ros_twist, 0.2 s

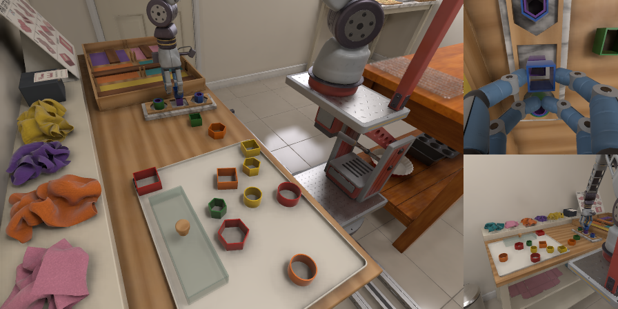R 695 -298 924, 0 1 -100, 12 99 1, 27, tips 18 -21 147, 18 22 146, -18 8 143, -18 -8 143. Base. Camera 914 527 1359, -37 -65 -67, -88 47 4

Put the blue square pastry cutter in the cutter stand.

twist: {linear: {x: 0.001, y: -0.015, z: -0.005}, angular: {x: 0.10, y: 0.17, z: 0.00}}
gripper: {position: 0.013}
thumb: {thumb_x: 0.000, thumb_y: 0.000, thumb_z: 0.000}
index: {index_x: 0.000, index_y: 0.000, index_z: 0.000}
middle: {middle_x: 0.000, middle_y: 0.000, middle_z: 0.000}
ring: {ring_x: 0.000, ring_y: 0.000, ring_z: 0.000}
cmd_vel: {linear: {x: 0.000, y: 0.000}, angular: {z: 0.00}}
